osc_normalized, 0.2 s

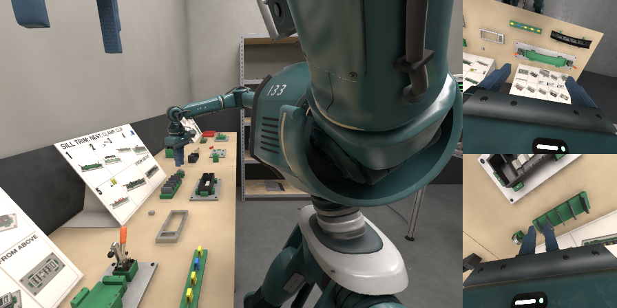R 443 -412 106, -1 0 -100, 32 95 0, 18. L 360 211 456, 0 0 -100, 0 100 0, 110. Base. Camera 193 468 386, 3 -96 -27, -100 -2 -2

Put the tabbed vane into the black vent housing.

[0.083, -0.045, -0.027, 0.002, 0.002, 0.213, 0.68, 0.000, 0.000, 0.000, 0.000, 0.000, 0.000, -1.00, 0.000, 0.000, 0.000]
